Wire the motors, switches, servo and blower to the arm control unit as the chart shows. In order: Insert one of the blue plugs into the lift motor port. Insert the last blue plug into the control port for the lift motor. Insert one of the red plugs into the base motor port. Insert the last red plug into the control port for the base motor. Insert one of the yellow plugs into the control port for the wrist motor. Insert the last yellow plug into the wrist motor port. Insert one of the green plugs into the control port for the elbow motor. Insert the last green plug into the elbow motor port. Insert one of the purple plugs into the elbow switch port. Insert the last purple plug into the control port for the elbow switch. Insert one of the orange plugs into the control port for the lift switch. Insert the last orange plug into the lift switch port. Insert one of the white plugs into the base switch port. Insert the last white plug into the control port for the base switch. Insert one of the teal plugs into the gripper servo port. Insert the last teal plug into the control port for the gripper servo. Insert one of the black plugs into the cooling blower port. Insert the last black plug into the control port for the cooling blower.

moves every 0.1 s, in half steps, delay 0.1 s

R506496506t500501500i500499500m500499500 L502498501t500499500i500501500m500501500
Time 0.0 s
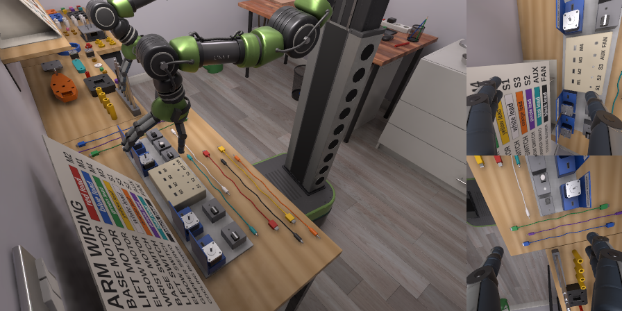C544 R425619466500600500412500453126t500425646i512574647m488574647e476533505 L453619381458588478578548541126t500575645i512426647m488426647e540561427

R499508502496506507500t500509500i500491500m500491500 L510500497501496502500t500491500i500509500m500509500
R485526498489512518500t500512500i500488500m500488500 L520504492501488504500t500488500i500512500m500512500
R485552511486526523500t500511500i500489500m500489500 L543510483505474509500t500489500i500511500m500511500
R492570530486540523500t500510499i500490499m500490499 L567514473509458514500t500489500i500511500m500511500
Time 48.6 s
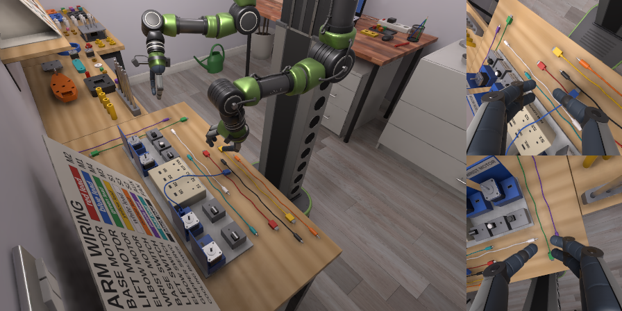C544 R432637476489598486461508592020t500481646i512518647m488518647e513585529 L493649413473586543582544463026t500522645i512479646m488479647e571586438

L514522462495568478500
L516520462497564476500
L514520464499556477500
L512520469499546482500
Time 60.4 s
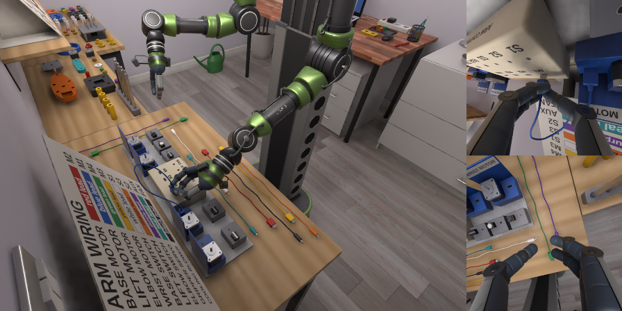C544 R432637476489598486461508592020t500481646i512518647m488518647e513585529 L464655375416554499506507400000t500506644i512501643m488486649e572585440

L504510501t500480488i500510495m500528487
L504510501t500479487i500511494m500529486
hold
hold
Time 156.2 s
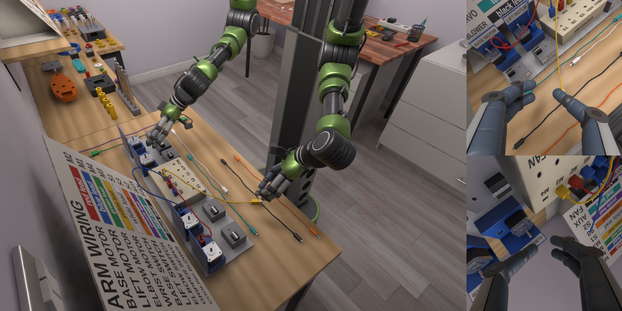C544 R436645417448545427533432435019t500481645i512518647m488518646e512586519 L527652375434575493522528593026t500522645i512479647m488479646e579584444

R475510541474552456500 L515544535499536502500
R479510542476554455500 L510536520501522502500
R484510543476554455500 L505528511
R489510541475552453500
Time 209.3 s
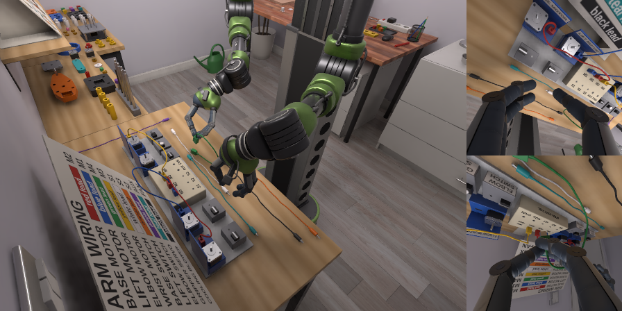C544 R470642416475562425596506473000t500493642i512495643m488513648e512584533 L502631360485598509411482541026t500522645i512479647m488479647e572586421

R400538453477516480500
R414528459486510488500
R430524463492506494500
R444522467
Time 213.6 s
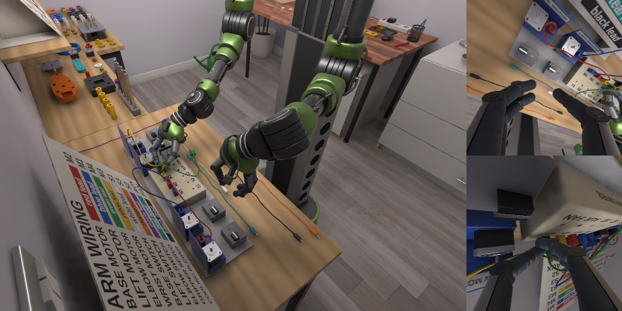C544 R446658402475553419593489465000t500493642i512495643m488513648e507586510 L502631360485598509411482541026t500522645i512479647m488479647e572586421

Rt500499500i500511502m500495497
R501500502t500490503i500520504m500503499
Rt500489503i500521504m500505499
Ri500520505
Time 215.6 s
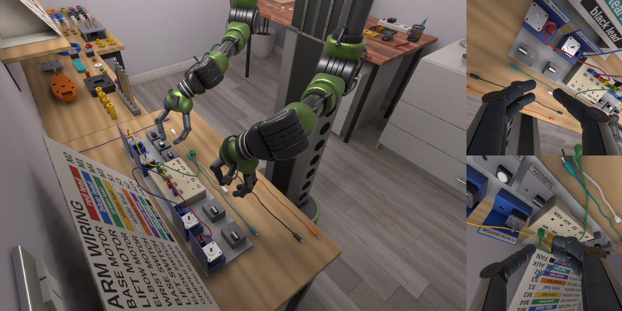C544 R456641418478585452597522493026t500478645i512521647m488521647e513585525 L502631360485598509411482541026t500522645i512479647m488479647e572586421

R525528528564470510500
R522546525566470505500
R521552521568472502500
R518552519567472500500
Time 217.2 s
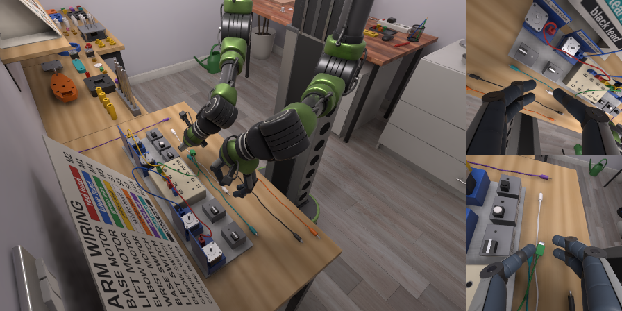C544 R468659431474575561572473564026t500478645i512521647m488521647e505583489 L502631360485598509411482541026t500522645i512479647m488479647e572586421

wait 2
R501500502
hold
R501502504
R499516509500498500500
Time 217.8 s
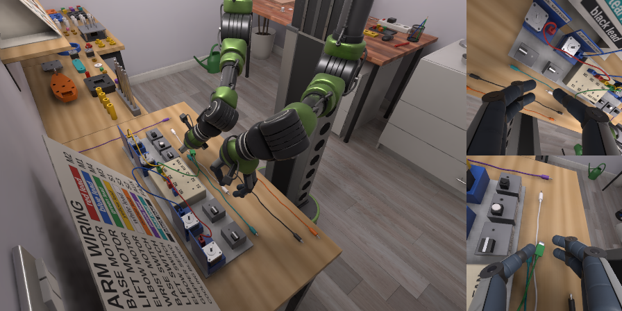C544 R468660431474574562572472564026t500478645i512521647m488521647e505583488 L502631360485598509411482541026t500522645i512479647m488479647e572586421

R496530514
R496540516
R498540513
R506532513
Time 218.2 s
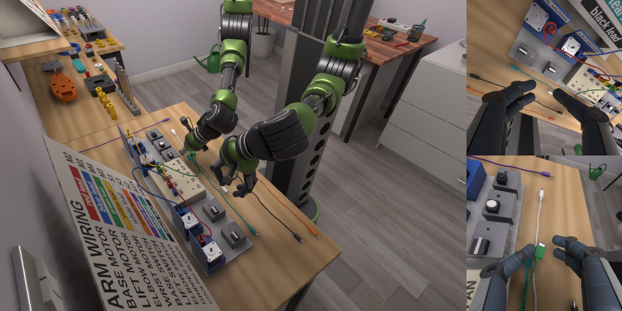C544 R467665433473574562571472564026t500478645i512521647m488521647e505582488 L502631360485598509411482541026t500522645i512479647m488479647e572586421

R514520512
R522510516
R527506521
R530504522
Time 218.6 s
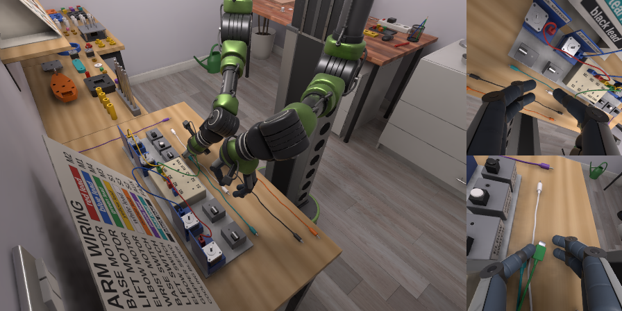C544 R470669435473574562571472564026t500478645i512521647m488521647e506583489 L502631360485598509411482541026t500522645i512479647m488479647e572586421

R532506524
R529504520
R524502518
hold
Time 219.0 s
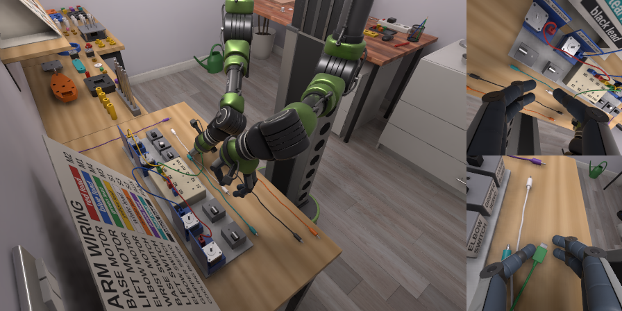C544 R475670439473574561571472564026t500478645i512521647m488521647e507584493 L502631360485598509411482541026t500522645i512479647m488479647e572586421

R504496505
hold
hold
hold
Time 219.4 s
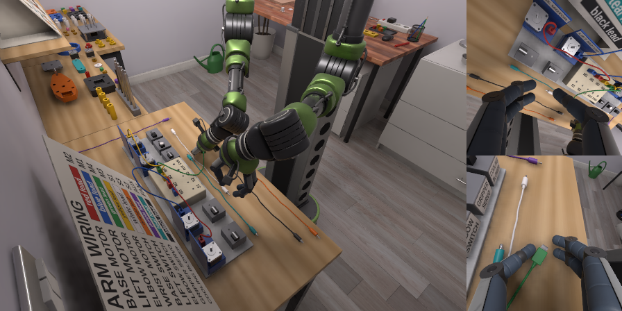C544 R476669440473574561571472564026t500478645i512521647m488521647e508584494 L502631360485598509411482541026t500522645i512479647m488479647e572586421

R499498498500508500500
R498498494500518500500
R497496490500532500500
R497494490500542500500
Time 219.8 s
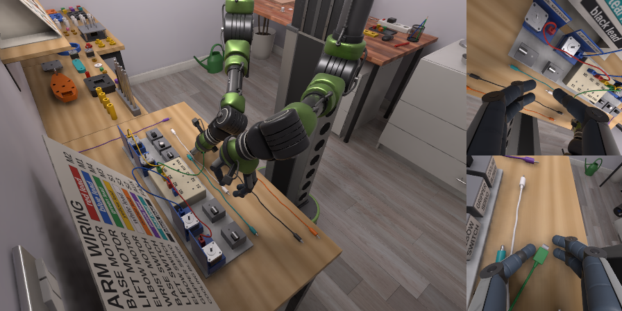C544 R476669438482574564579472555026t500478645i512521647m488521647e507583490 L502631360485598509411482541026t500522645i512479647m488479647e572586421

R496492487500548500500
R494492487500550500500
R494492487500550500500
R495492489500550500500
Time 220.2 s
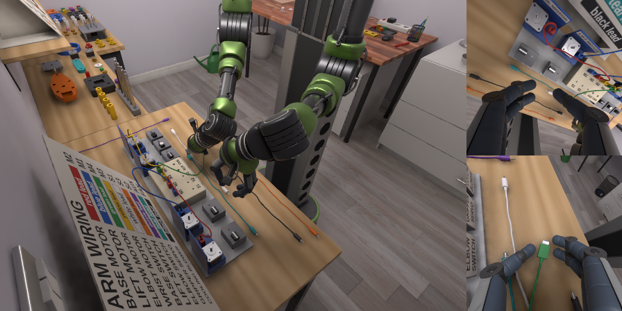C544 R475668436500574567591472532026t500478645i512521647m488521647e503579479 L502631360485598509411482541026t500522645i512479647m488479647e572586421

R496494489500550500500
R495496491500546500500
R496506493500534500500
R498516499500522500500
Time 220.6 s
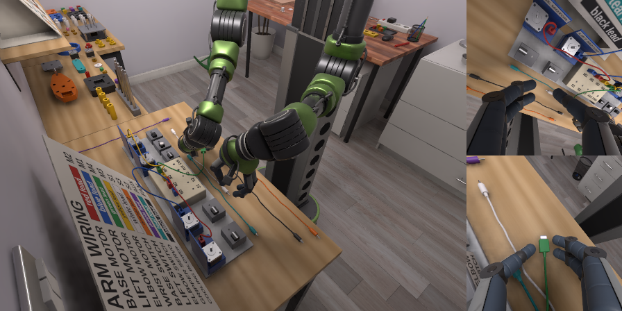C544 R475668434518574565596472505026t500478645i512521647m488521647e498575470 L502631360485598509411482541026t500522645i512479647m488479647e572586421

R501520502
R502518506
R504510505498502501500
R504506505t500503501i500495500m500495500
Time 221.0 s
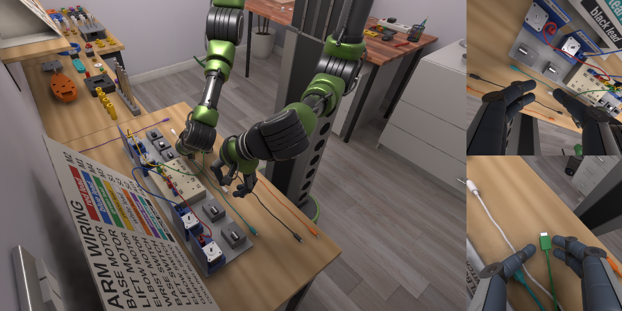C544 R475671434521574564596473500025t500479645i512521647m488521647e497572465 L502631360485598509411482541026t500522645i512479647m488479647e572586421

Rt500503501
Rt500504501i500495500m500494500
Rt500504500i500494500m500494500
Rt500504500i500495500m500494500
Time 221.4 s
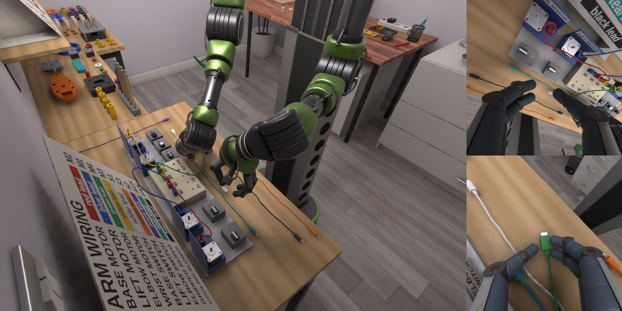C544 R475671434521574563596473500015t500483645i512516647m488515647e497572465 L502631360485598509411482541026t500522645i512479647m488479647e572586421

Rt500504500i500495500m500494500
Rt500504501i500494500m500494500
Rt500504501i500494500m500494500
Rt500499500i500494499m500499499
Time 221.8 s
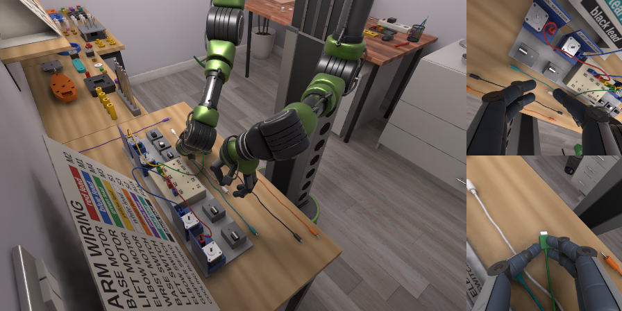C544 R475671434521574563596472500005t500487646i512508647m488511648e497572465 L502631360485598509411482541026t500522645i512479647m488479647e572586421

Ri500494500
Ri500495500
Ri500495500
Rt500504499i500497498m500496499
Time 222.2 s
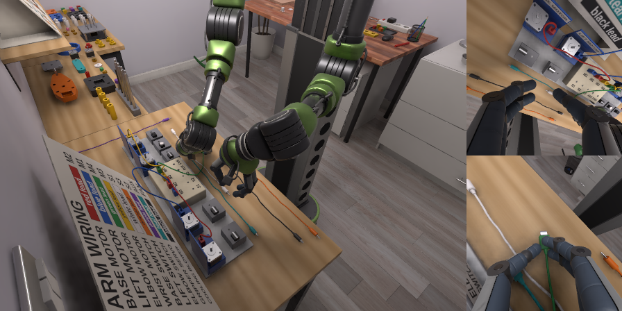C544 R475671434522574563596472500004t500486645i512504647m488512647e497572465 L502631360485598509411482541026t500522645i512479647m488479647e572586421

Rt500514494i500489494m500488495
Rt500523488i500482490m500481492
Rt500525486i500482490m500478490
Ri500486492m500478489
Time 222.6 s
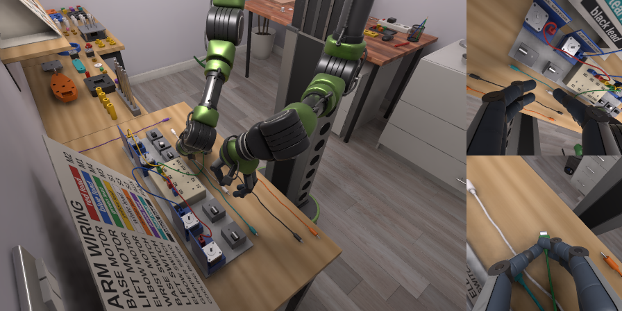C544 R475671434522574563596472500000t500491643i512497643m488512647e497572465 L502631360485598509411482541026t500522645i512479647m488479647e572586421

hold
Rt500520489
hold
hold
R499494504
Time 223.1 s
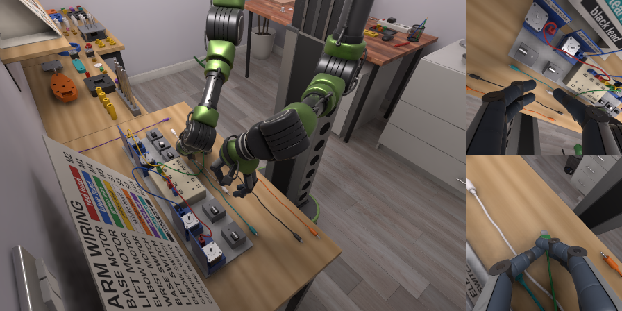C544 R475671434522574563596472500000t500493642i512496642m488513648e497572465 L502631360485598509411482541026t500522645i512479647m488479647e572586421

R499486504
R499470504
R501458504t500515492i500493496m500481491
R501458504t500513494i500495497m500483492
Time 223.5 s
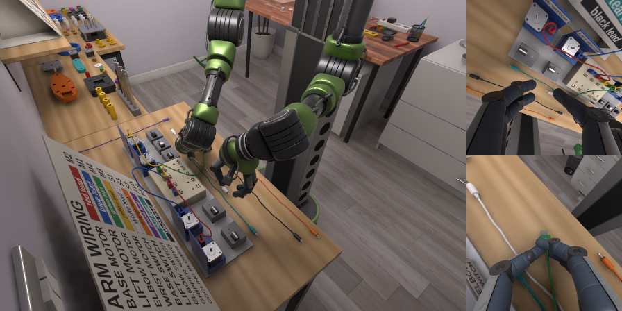C544 R475666434521575563596472500000t500493642i512496642m488513648e498575470 L502631360485598509411482541026t500522645i512479647m488479647e572586421

R501466504t500515492i500493496m500481491
R501480504t500517491i500490495m500479490
Rt500513494i500494497m500483492
hold
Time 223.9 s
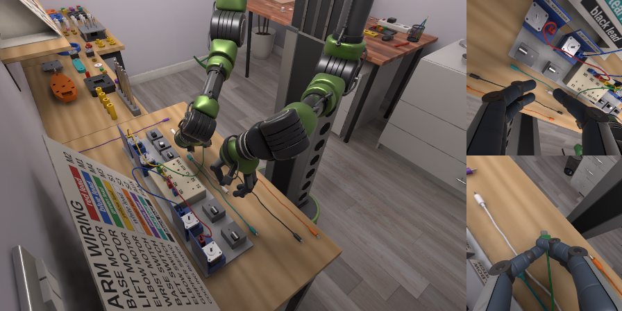C544 R475662434521575563596472500000t500493643i512496642m488513648e499577474 L502631360485598509411482541026t500522645i512479647m488479647e572586421

hold
hold
R501502502494500502500
R498504501487500506500
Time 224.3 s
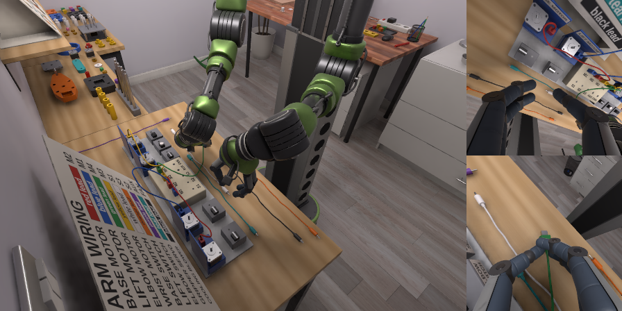C544 R475663434521575563596472500000t500492643i512496642m488513648e499577474 L502631360485598509411482541026t500522645i512479647m488479647e572586421

R496502501474500510500
R492496502460502514500
R491484505447504518500
R488470508440506523500t500514493i500493497m500482492
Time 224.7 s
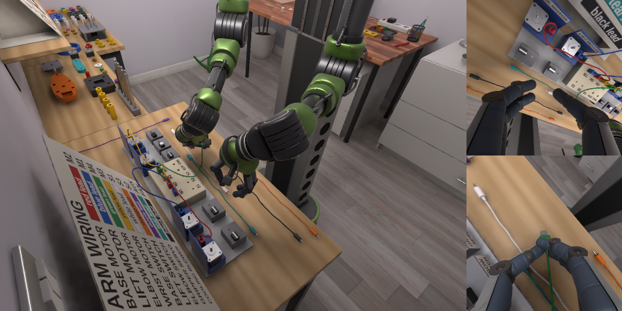C544 R474663433515588545598481504000t500492643i512497643m488513648e503582489 L502631360485598509411482541026t500522645i512479647m488479647e572586421

R486456510436506524500t500517491i500491495m500480490
R483448512434508524500t500519489i500489494m500478489
R480442510434510524500t500520488i500488493m500477488
R475440508434512522500
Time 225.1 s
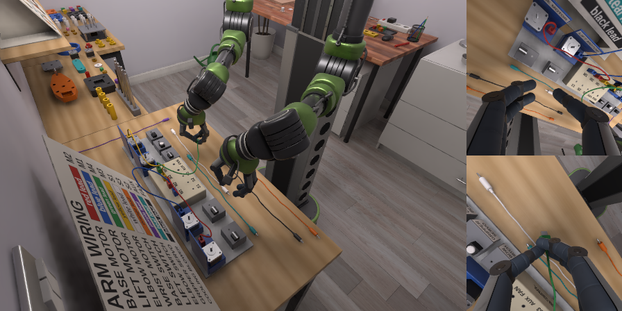C544 R470654434502600507600498504000t500493642i512496643m488513648e509586514 L502631360485598509411482541026t500522645i512479647m488479647e572586421

R467444502436514522500t500519489
R456450499435516520500
R442462495434520518500
R429474494433524514500
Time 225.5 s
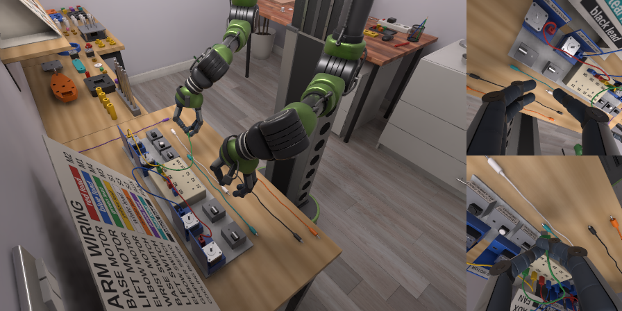C544 R462645433488594468599510492000t500493642i512496642m488513648e515584530 L502631360485598509411482541026t500522645i512479647m488479647e572586421

R419490494434526510500
R411506496435526507500
R413520495438524502500
R419530495441520497500
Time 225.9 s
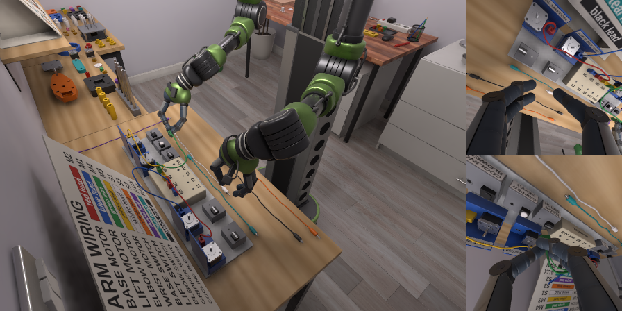C544 R445645431475571434595507471000t500493642i512496642m488513648e521583533 L502631360485598509411482541026t500522645i512479647m488479647e572586421

R428536491450516492500
R435538486462510491500
R440534476477506492500
R445528471488504495500
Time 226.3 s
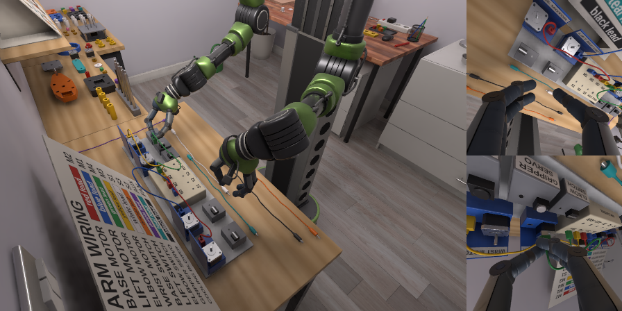C544 R433651427474556421594495465000t500493642i512496642m488513648e519584524 L502631360485598509411482541026t500522645i512479647m488479647e572586421

R453522470
R461520474
R473516481t500517491i500490495m500478490
R482514489t500512494i500494497m500482492
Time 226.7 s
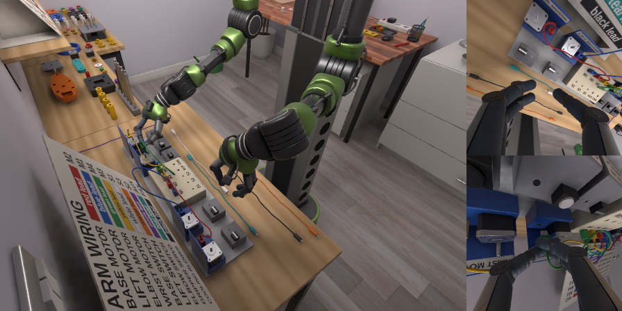C544 R427655423474555421593494465000t500493642i512496642m488513648e512586517 L502631360485598509411482541026t500522645i512479647m488479647e572586421

hold
hold
hold
hold
R502506501501502502500
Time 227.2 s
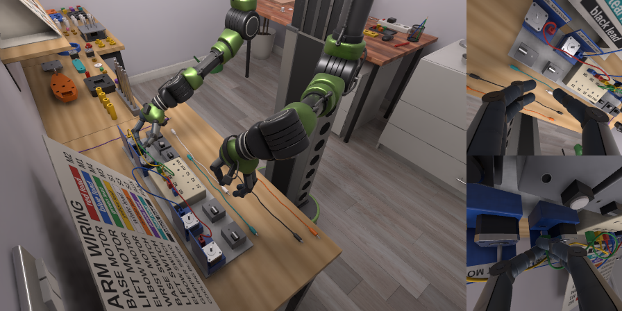C544 R426656422474556421593494465000t500493642i512496643m488513648e511586516 L502631360485598509411482541026t500522645i512479647m488479647e572586421

R502510501499504502500
R502510501
R502506501
R502506501
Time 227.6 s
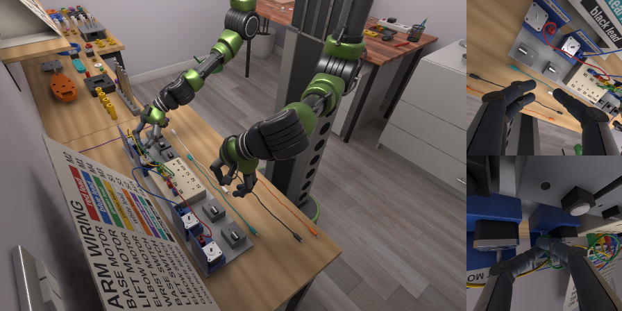C544 R426657422472555421593495463000t500493642i512496643m488513648e511586515 L502631360485598509411482541026t500522645i512479647m488479647e572586421

R502506501
R501506502
R501506504
R501506504t500514493i500493496m500481491
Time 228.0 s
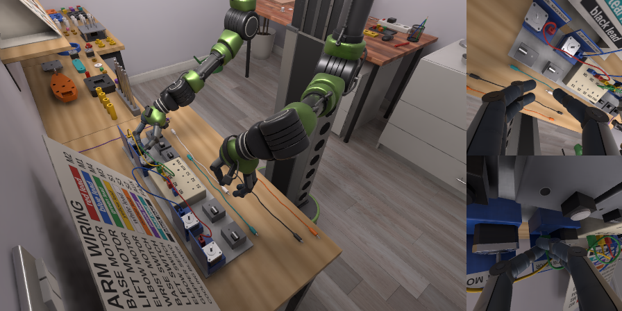C544 R426658422472555421593495463000t500493642i512496643m488513648e510586515 L502631360485598509411482541026t500522645i512479647m488479647e572586421

R501506504t500516492i500491495m500479490
R501506502t500518490i500489494m500477489
Rt500519489i500488493m500476488
hold
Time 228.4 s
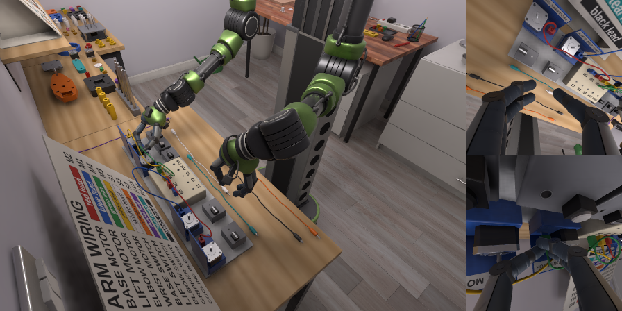C544 R426659422472554421593495463000t500493642i512496643m488513648e510586515 L502631360485598509411482541026t500522645i512479647m488479647e572586421

hold
R501506504
R500508506
R498512507
R500514506
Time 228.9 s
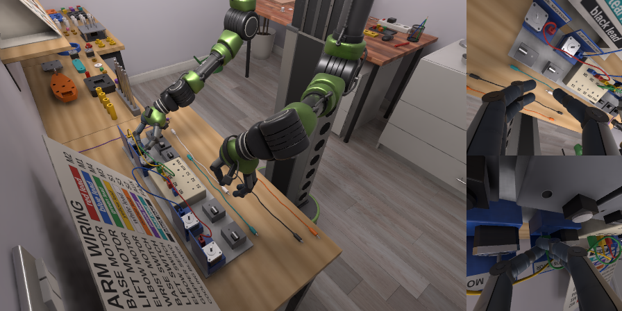C544 R426659422472554421593495463000t500493642i512496642m488513648e510586514 L502631360485598509411482541026t500522645i512479647m488479647e572586421

R500514506
R500514506
hold
R500514506504502499500
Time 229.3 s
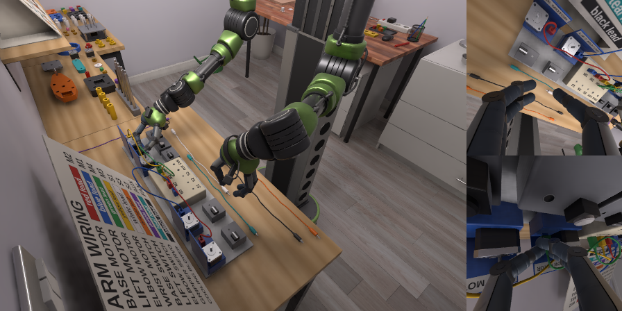C544 R426659422472554421593495463000t500493642i512496642m488513648e510586514 L503631360485598509411482541026t500522645i512479647m488479647e572586421

hold
hold
hold
R498512507509500503500
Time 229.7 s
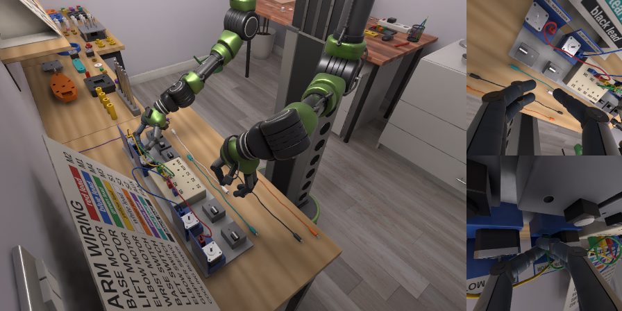C544 R425659423471554421593494463000t500494642i512496642m488513648e510586514 L503631360485598509411482541026t500522645i512479647m488479647e572586421

R498510507512500507500
R498510507516500510500
R498510507516502510500
R499510509515502508500
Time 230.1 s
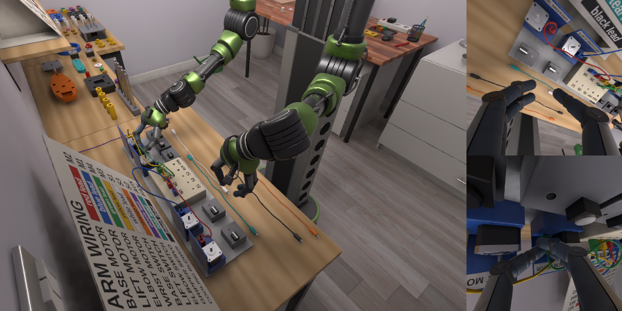C544 R426659422469558424593502463000t500494642i512496643m488514648e510586514 L503631360485598509411482541026t500522645i512479647m488479647e572586421

R497512509512502507500
R497512509
R497512509507502502500
hold
